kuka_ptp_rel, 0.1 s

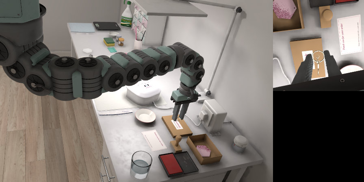R joints 34 31 -25 0 3 -31 99, 759 23 106, -1 0 -100, -100 -10 1, 29. Torso joints 282. Base. Camera 165 -750 851, 35 75 -56, 93 -33 14

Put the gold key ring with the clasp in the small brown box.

PTP_REL {A1 -0.18, A2 0.00, A3 0.12, A4 0.02, A5 -0.02, A6 -0.02, A7 -0.05}
GRIP(23.1)
SET_base({forward 14.3, left -19.6, turn_left -0.02})
